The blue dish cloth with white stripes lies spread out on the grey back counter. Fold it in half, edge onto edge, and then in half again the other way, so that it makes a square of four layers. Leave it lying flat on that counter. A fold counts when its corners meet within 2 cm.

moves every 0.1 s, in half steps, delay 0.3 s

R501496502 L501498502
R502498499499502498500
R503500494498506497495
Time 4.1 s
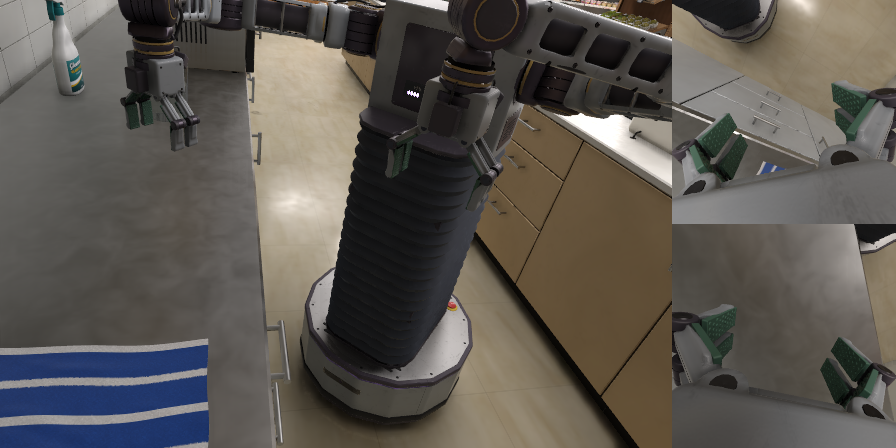C533 R429591442500600500583500444112e436548542 L544572389500600500583500444112e644530401

R504500484497512495500 L503496501
R506502474495518491497
R506504466493524488500
R507504461491530484497
R506504459488532484500
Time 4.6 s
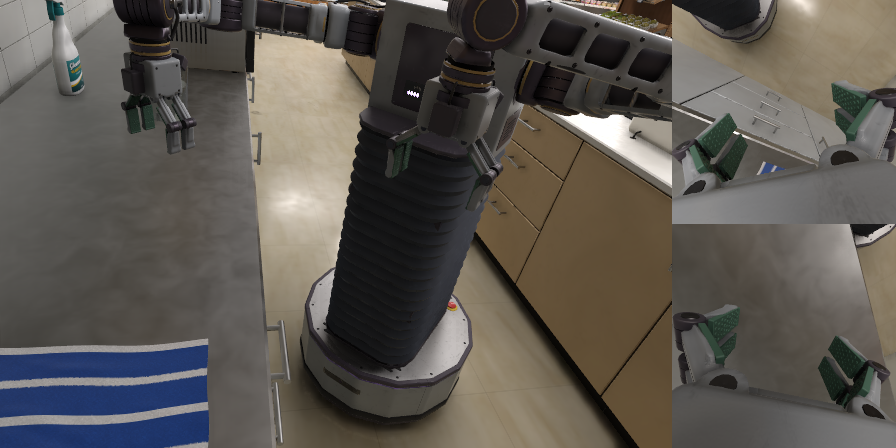C533 R429591439503600498579496439105e437548541 L544572389500600500583500444112e643530401

R508506458490532483497
R505504458491532484500
R507504457489530485496
R508506458489530485500
R508504458490532483500
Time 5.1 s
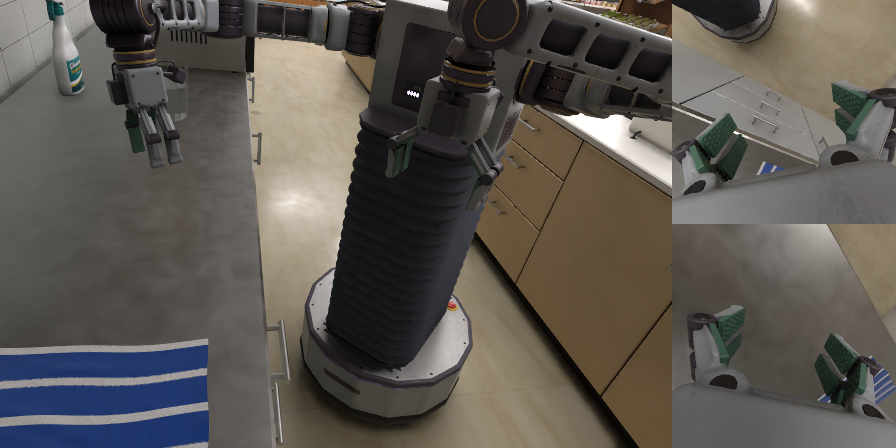C533 R431593426518597486554478418098e438551533 L544572388500600500583500444112e643530401

R505504458490532483497
R505506458489532485494
R507504457489532485500
R507504457490532483497
R506506459490530483500
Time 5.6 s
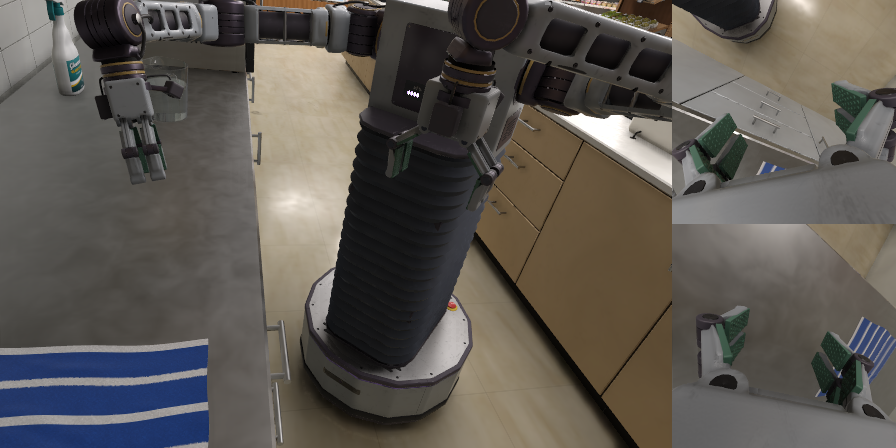C533 R432596415526593472526466410089e439554530 L544572388500600500583500444112e644530401

R506504459489530485497
R505504458489532485500
R505504458488532484497
R505504458490532483500
R505506458491532484497
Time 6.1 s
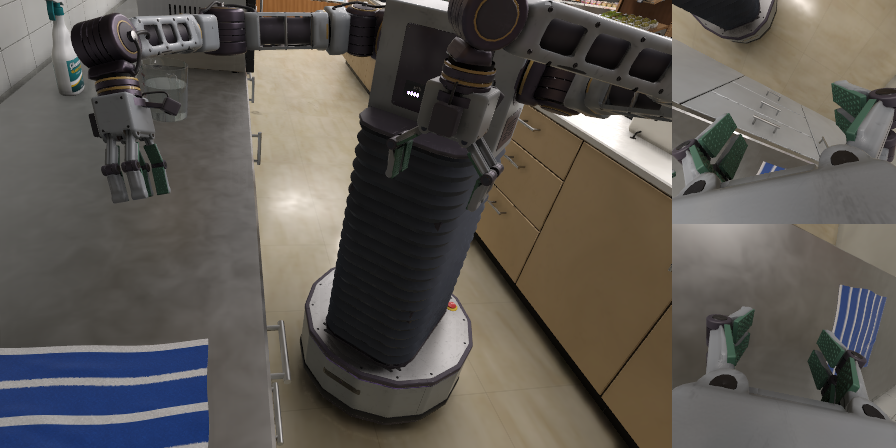C533 R433598403529585456492456410082e441558526 L544572388500600500583500444112e644530401

R505504458489532485500
R505504458489532485497
R506504459490532483500e509510483
R505504458488532484497e508504482
R504504459489532485500e510512478
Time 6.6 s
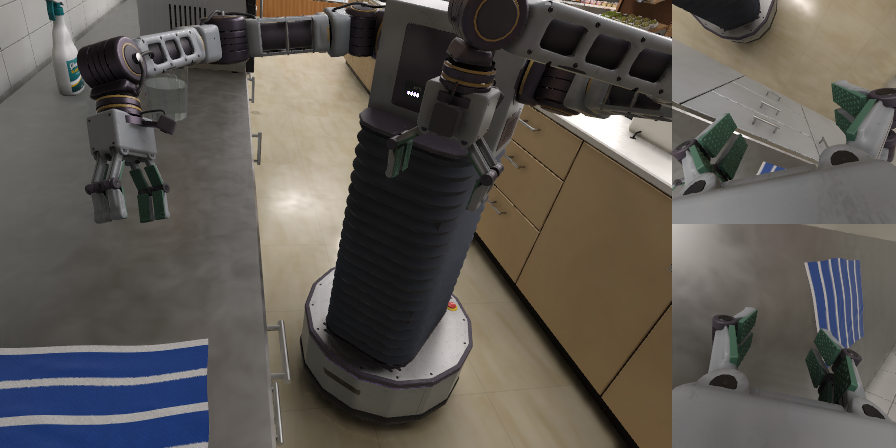C533 R434600390526576440459453422073e442562524 L544572388500600500583500444112e644530401

R505504460491532484497e512512477
R506504459491532484500
R505504458489532485497
R505504458489532485500
R505504460489532485497
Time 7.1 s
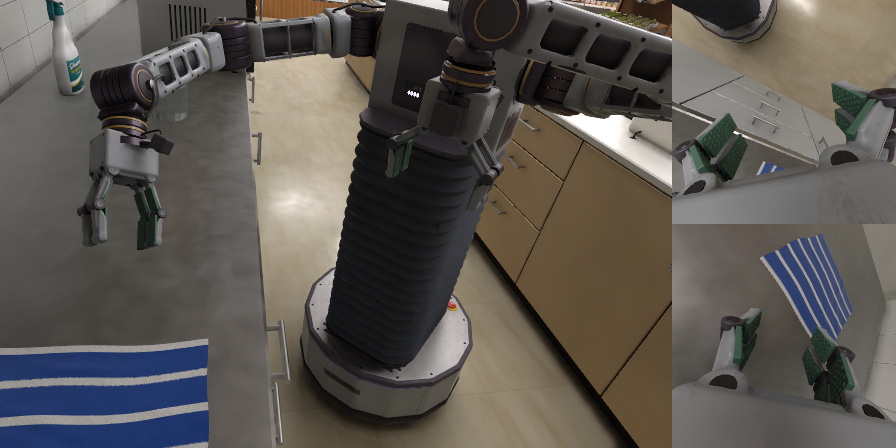C533 R435602377516566427428457446066e444565519 L544572388500600500583500444112e644530401

R505504460489532485500
R504504459491532484497
R505504458490532483500
R505504458489532485497
R505504460489532485500
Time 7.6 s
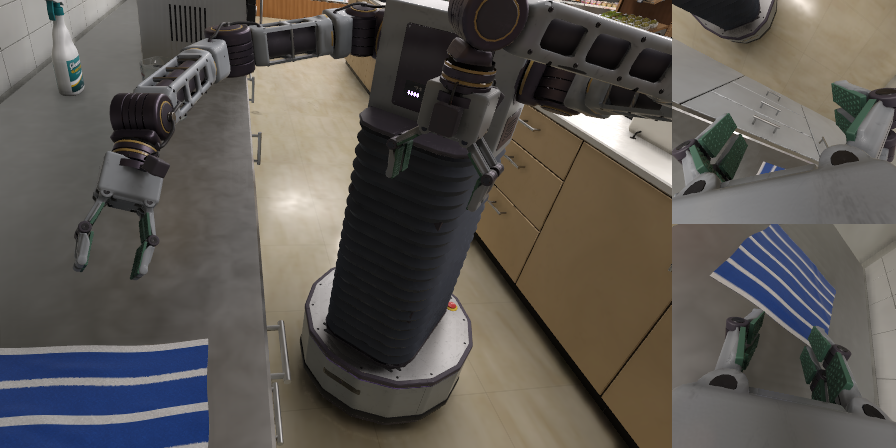C533 R436604366503558419411464471057e447566514 L544572388500600500583500444112e644530401

R505502460491532484497
R505504460491532484500
R505504460491532484497
R505506460491532484500
R505504460489532485500
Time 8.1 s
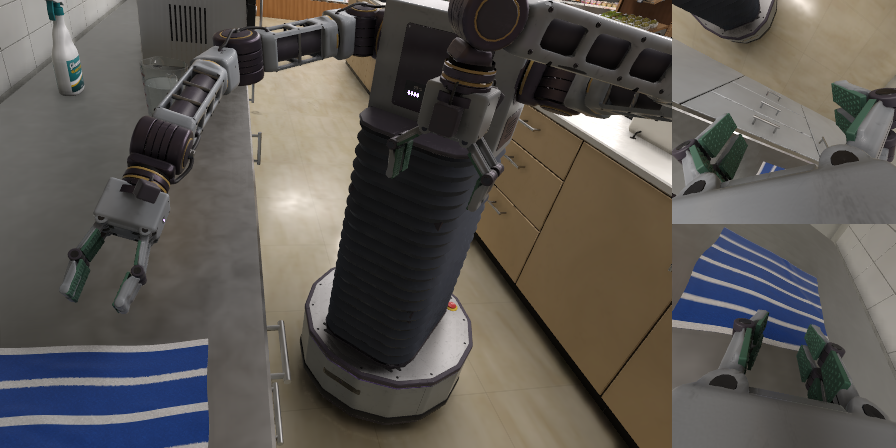C533 R437606353487552415402479502050e454566504 L544572388500600500583500444112e644530401

R504504463490532487500
R504502470493528488500
R504500479495520491500
R500500488497514495497
R501498497498510497500
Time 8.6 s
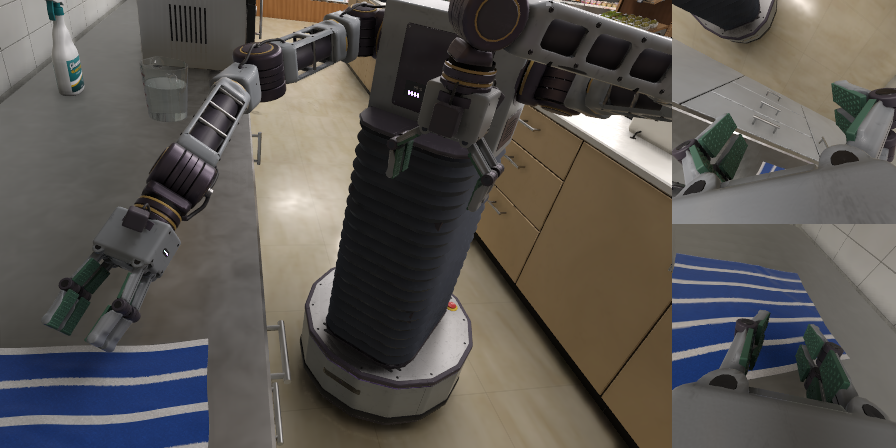C533 R438609341470548417405495532047e468568490 L544572388500600500583500444112e644530401

hold
hold
hold
hold
hold
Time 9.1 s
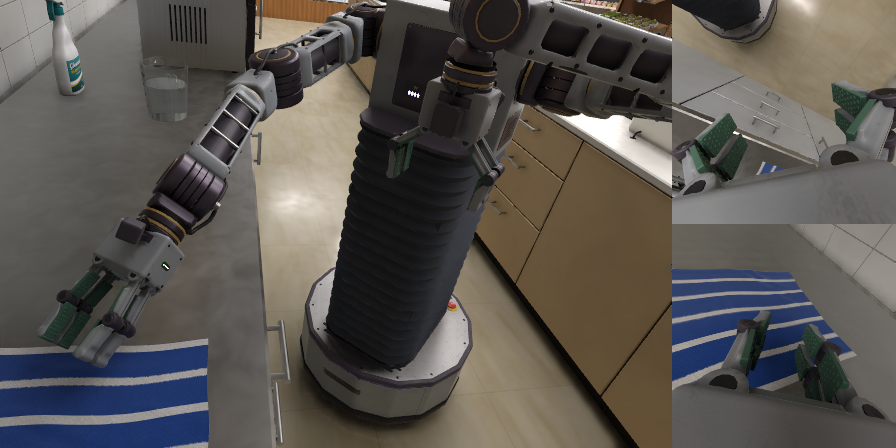C533 R438610338464548420409500541044e477568483 L544572388500600500583500444112e644530401

hold
E490501
E465505
E435509
E414512
E414511
E435508
hold
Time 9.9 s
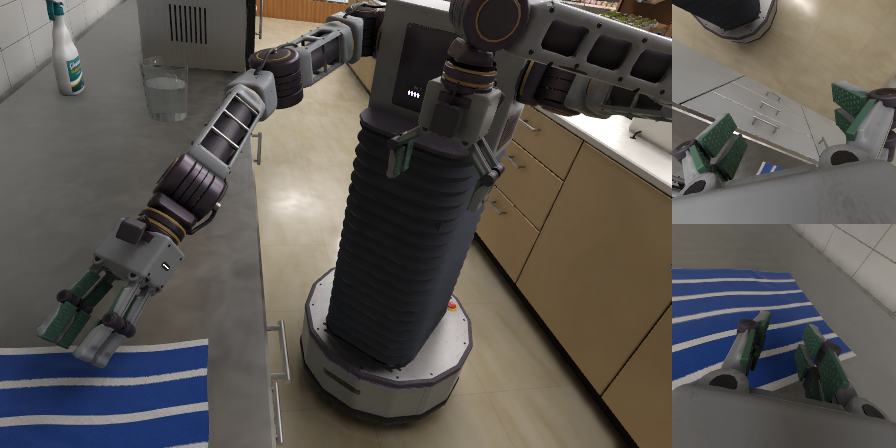C533 R438609338464547420409500541044e477568483 L544572388500600500583500444112e644530401

hold
hold
hold
hold
hold
